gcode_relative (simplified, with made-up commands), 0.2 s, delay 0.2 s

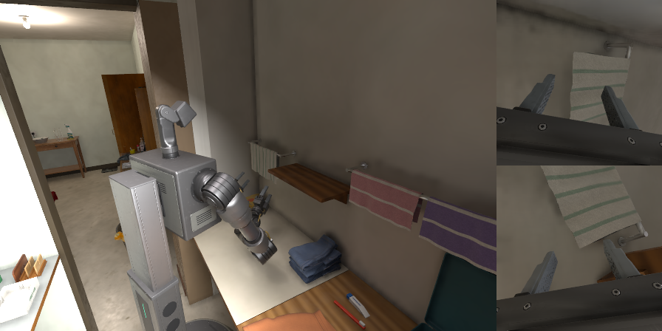R 598 -53 256, 87 12 48, -48 -7 88, 69. L 694 214 255, 86 -11 50, -49 6 87, 70. Base. Camera -428 -850 874, 70 64 -33, 66 -75 -5

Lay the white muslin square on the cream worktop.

T1 G91 G1 X16.7 Y1.5 Z8.1 A-0.1 B-0.3 C0.0 S71.5
T2 G91 G1 X15.7 Y-0.9 Z9.7
